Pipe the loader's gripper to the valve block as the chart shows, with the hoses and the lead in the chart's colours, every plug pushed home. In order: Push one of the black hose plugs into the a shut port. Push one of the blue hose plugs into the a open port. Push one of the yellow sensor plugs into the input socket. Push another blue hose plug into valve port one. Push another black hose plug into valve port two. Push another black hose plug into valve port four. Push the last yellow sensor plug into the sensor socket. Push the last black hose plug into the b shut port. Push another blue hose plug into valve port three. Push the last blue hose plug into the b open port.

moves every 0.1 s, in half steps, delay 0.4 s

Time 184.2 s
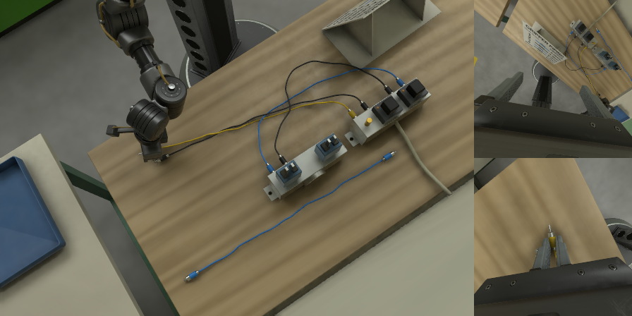C574 R417778334475596493474500596012e412722403 L566639417500600500452500412110e554558484

R526464502499480502500
R533468501500476500500
R541472498500472500500
R545474496500470500500
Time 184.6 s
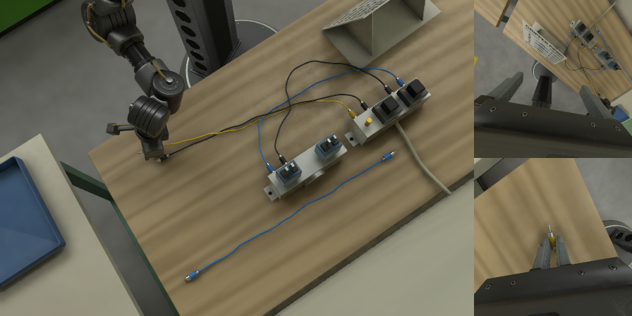C574 R419773334474596492469500595012e405718401 L566639417500600500452500412110e554558484

R548478497500468500500
R552482499500468500500
R555482498500466500500
R557484498500466500500
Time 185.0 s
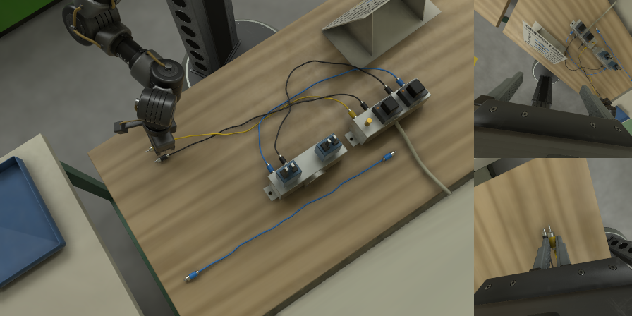C574 R426766334475596486452500588012e397713397 L566639417500600500452500412110e554558484

R557488498498464499500e506498474
R555492498498466499500
R554494500501468498500
R553496502503468499500
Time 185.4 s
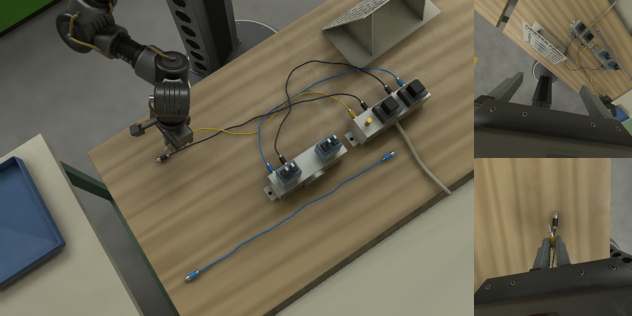C574 R437762333478596481432500574012e396711391 L566639417500600500452500412110e554558484

R555498503500468500500
R554500505500466500500
R555500506501466498500
R556502508503468499500
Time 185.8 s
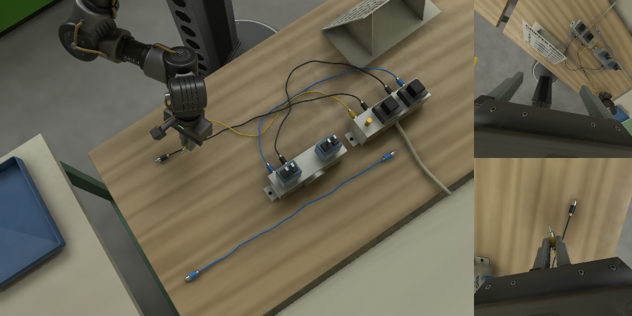C574 R449761333484596476417500555012e397711386 L566639417500600500452500412110e554558484

R556500508503468499500
R558500509503468499500
R561500508501468498500
R559500507501468498500
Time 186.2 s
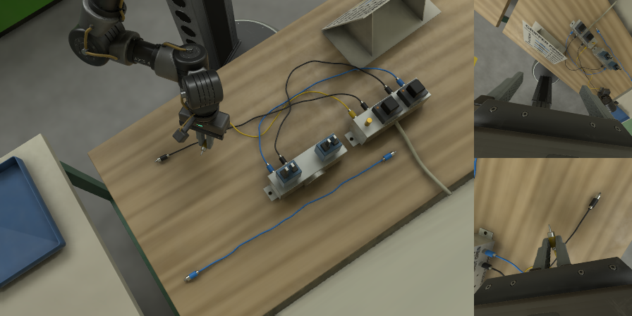C574 R460761334490596473406500533012e402714384 L566639417500600500452500412110e554558484

R557500506503468499500
R557502506503468499500
R557502506501470498500
R559500507500470500500
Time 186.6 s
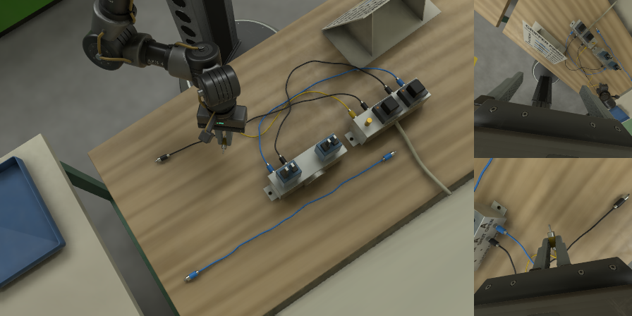C574 R473761335497596473401500510012e409717383 L566639417500600500452500412110e554558484

R560504506500470500500
R563508505500468500500
R565514508501470498500
R566520511500470500500
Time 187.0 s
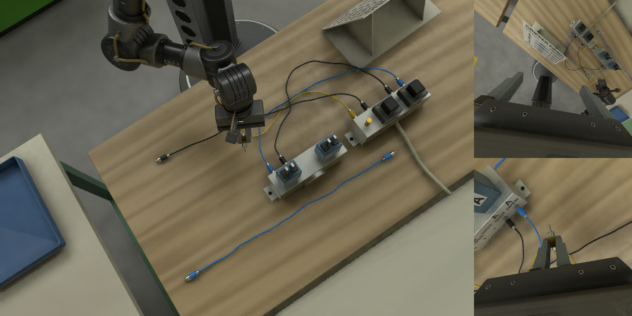C574 R485762337503597474401500488012e418722385 L567639417500600500452500412110e554558484

R565526508500472500500
R562530502500472500500
R552530495501476498500
R541526489498480499500
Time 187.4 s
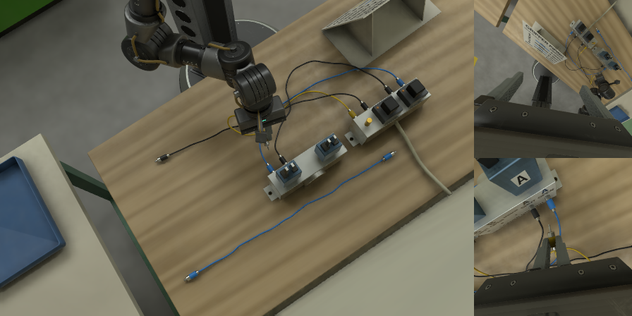C574 R500765338509597476407500463012e431726387 L566639417500600500452500412110e554558484

R528516485498488499500
R516508481
R506502487500498500500
R502500496
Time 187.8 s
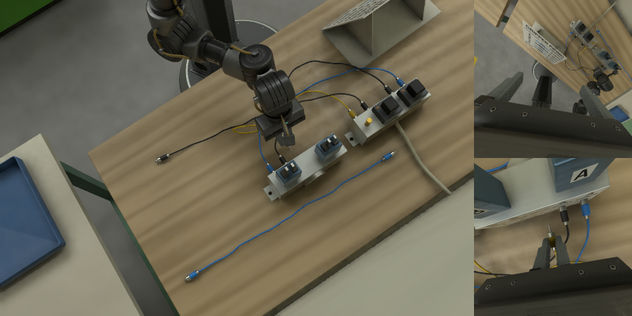C574 R510770338514597479414501448012e443729393 L567639417500600500452500412110e554558484

hold
hold
hold
hold
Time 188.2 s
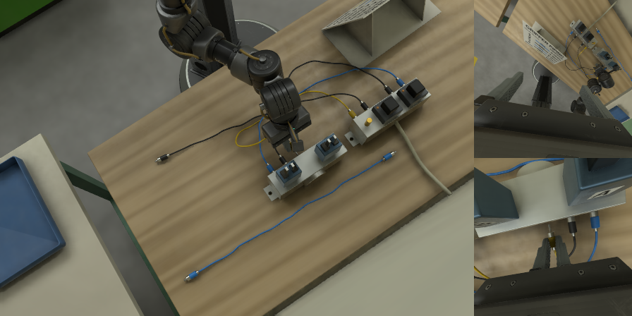C574 R513772335514597479417500445012e449729396 L567639417500600500452500412110e554558484

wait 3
R498500499
hold
R501500498
R502500496
hold
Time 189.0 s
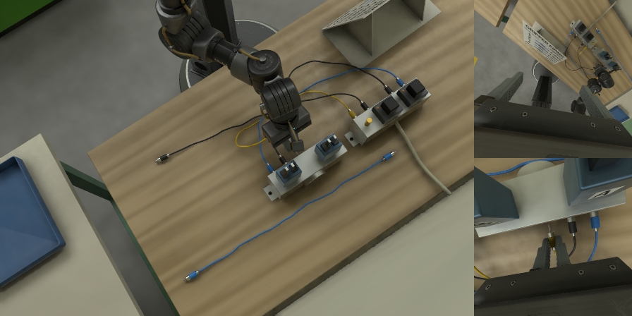C574 R513772335514597478417500445012e449729395 L566639417500600500452500412110e554558484

R500498496
R500498496
R502500496
hold
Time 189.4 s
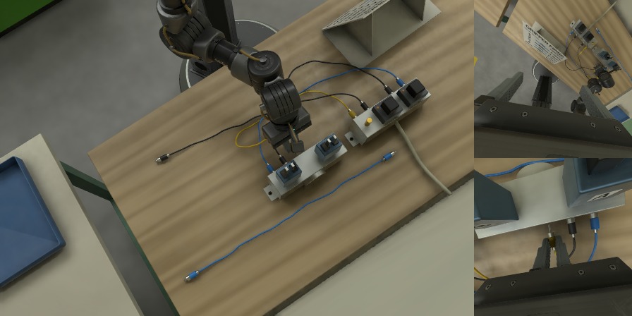C574 R514772334514597478417500445012e450729395 L566639417500600500452500412110e554558484

hold
hold
hold
R501500498
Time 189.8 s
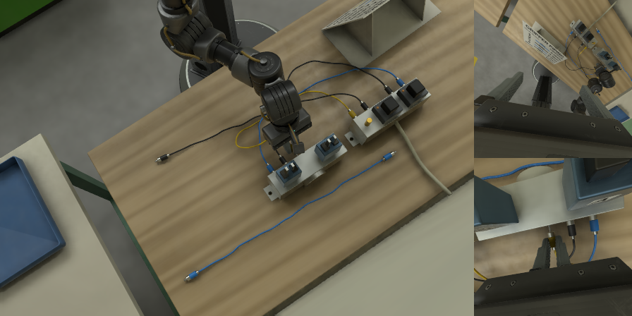C574 R514772333514597479417500444012e450729395 L566639417500600500452500412110e554558484

R503500495
R504498493
R504498493
R504500493
R504500493
R504500493
R504498493
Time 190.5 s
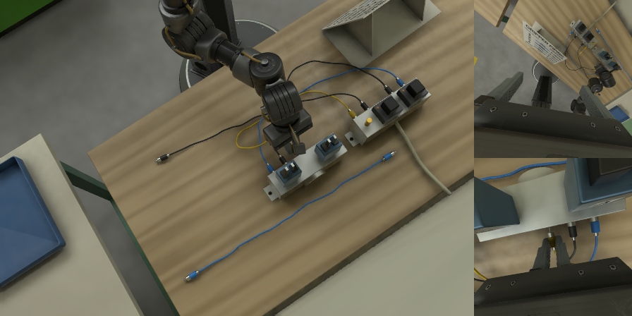C574 R514772333514597479417500444012e452729395 L567639417500600500452500412110e554558484

R502498492
R503498490
R503500490
R504500488
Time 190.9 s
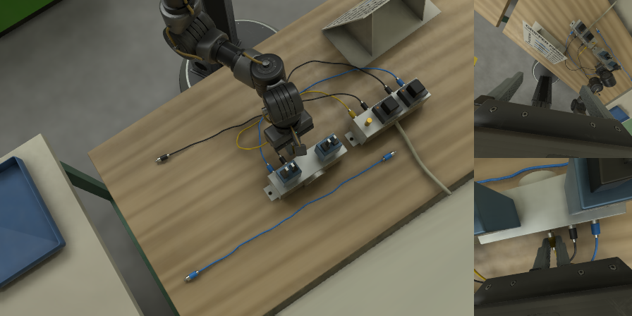C574 R515772332514597479417500444012e452729395 L566639417500600500452500412110e554558484

R504500488
R505500487
R505500487
R505500485
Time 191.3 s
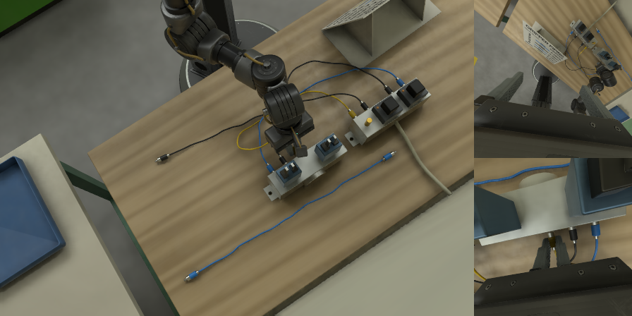C574 R515772332514597479417500444012e453729394 L566639418500600500452500412110e554558484

hold
R505498487
R505498487
hold
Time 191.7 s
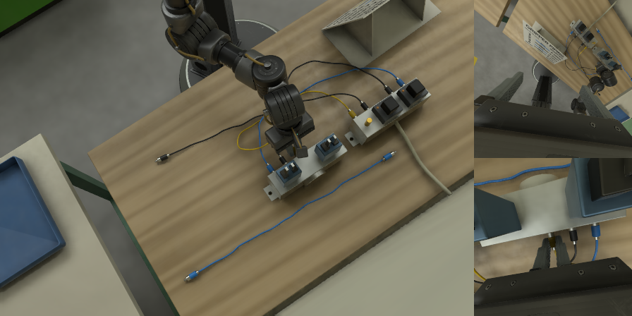C574 R515772331514597480417500444012e454729394 L566639418500600500452500412110e554558484

hold
hold
R503500490
R501500494
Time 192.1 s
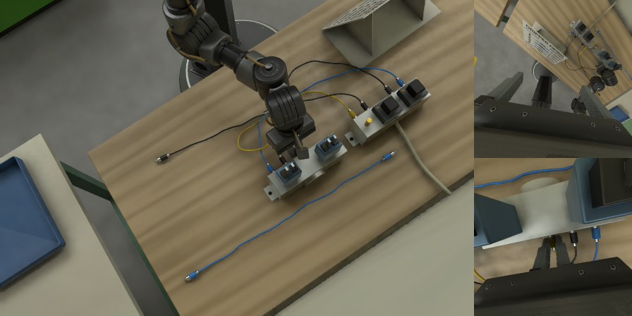C574 R516772331514597480417500444012e455729394 L566639418500600500452500412110e554558484

R500500496
R498500499
R497500501
R496500503
hold
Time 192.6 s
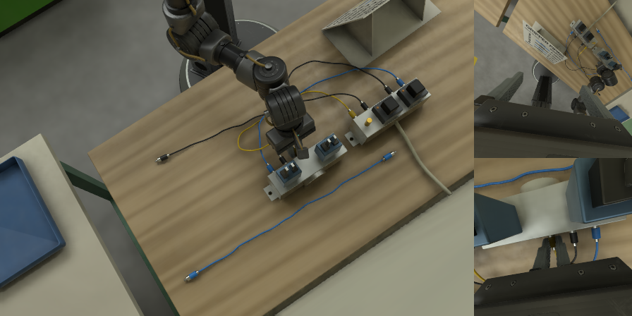C574 R516772331514597479417500444012e454729394 L566639417500600500452500412110e554558484

hold
hold
R499498502
R500498500500502500514
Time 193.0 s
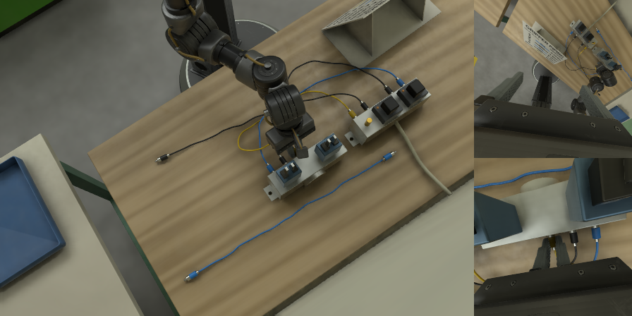C574 R516772331515597478417500444012e453729394 L567639417500600500452500412110e554558484

R500498500500500500512
R500498500500500500500
hold
hold
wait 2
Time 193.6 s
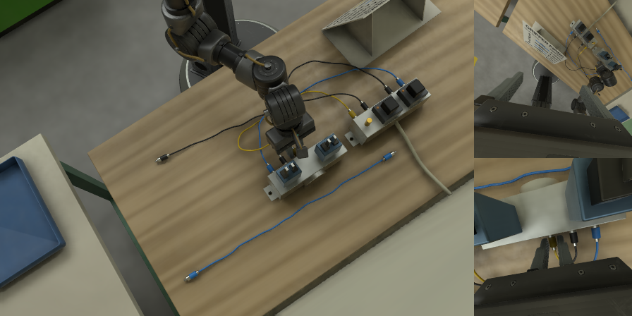C574 R516772331515597478417500444024e453729394 L566639417500600500452500412110e554558484

R499492502
R498484504
R495472506
R492466507
R496476504
R499490502
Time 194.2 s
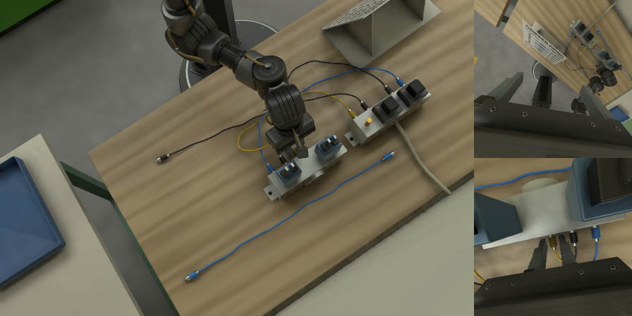C574 R516771331514597478417500445024e453729393 L567639417500600500452500412110e554558484

hold
hold
R488492501500504500506
R475484501500508500500
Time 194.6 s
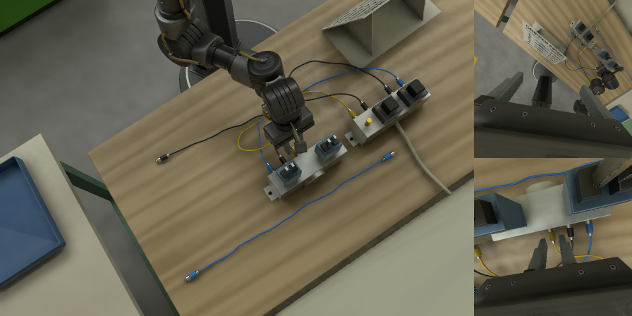C574 R515766332514597478417500445024e449729390 L566639417500600500452500412110e554558484

R459476502500514500500
R449474503500520500500e444490469
R444478505500524500500
R443488502502526501500
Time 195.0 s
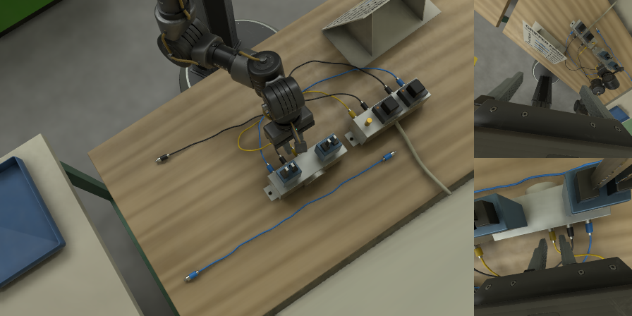C574 R514765332514597478416500446024e448728389 L567639417500600500452500412110e554558484

R442494500502528501500
R443498498500530500500
R444498496500530500500
R443498494500530500500
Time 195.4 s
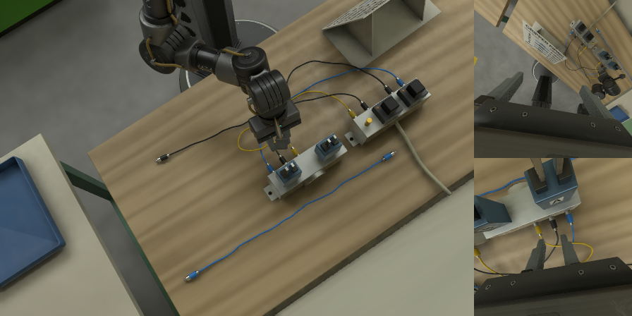C574 R504760333511596476410500457030e437727384 L566639417500600500452500412110e554558484

R443498494500530500500
R442498495500532500500
R445496497500532500500
R448496496499532502500
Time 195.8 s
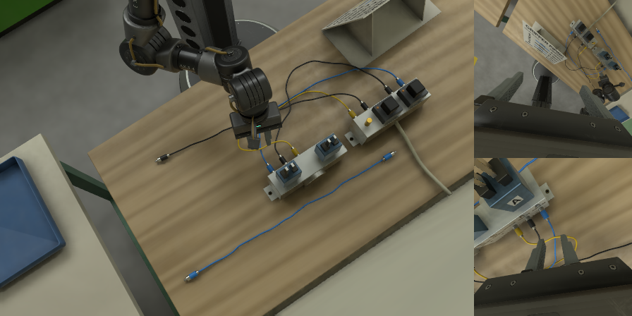C574 R490759332505597475402500480030e424723383 L567639417500600500452500412110e554558484

R448496496501532503500
R448498496500530500500
R449500494500532500500
R452502498500532500500
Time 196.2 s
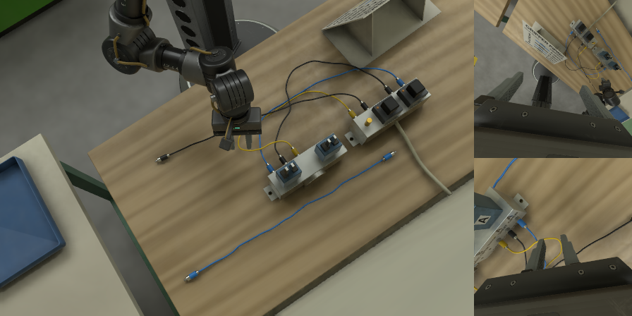C574 R480759332501597474400501500030e418721382 L566639417500600500452500412110e554558484

R453500499500530500500
R453500501500530500500e470484496
R454500502499530502500
R454502502499532502500
